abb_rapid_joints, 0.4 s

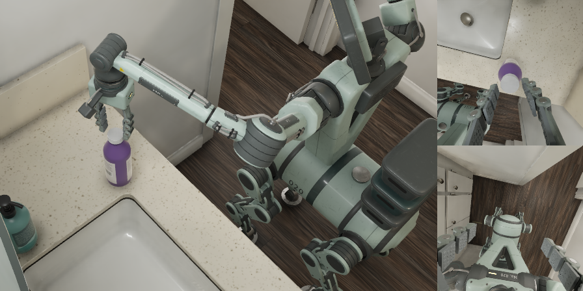R joints 136 11 -82 73 -48 115 -105, 406 28 1160, 0 0 -100, 0 -100 0, 116. L joints 22 128 -18 79 123 -104 -84, 320 627 1040, -1 0 -100, 90 45 0, 46. Torso joints 236. Camera -318 1062 2100, 35 -45 -82, -69 -71 10
T_ROB_R: MoveAbsJ [136.2,10.6,-82.1,72.8,-47.5,115.2,-104.5], vmax, fine, tool0;
T_ROB_R: g_MoveTo 116.0;
T_ROB_L: MoveAbsJ [21.6,127.6,-18.0,78.8,122.9,-103.5,-83.9], vmax, fine, tool0;
T_ROB_L: g_MoveTo 46.0;
Set_torso [236.5];

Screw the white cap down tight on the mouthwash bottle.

T_ROB_L: MoveAbsJ [21.6,127.6,-18.0,78.9,122.9,-103.5,-83.9], vmax, fine, tool0;
T_ROB_L: g_MoveTo 28.0;
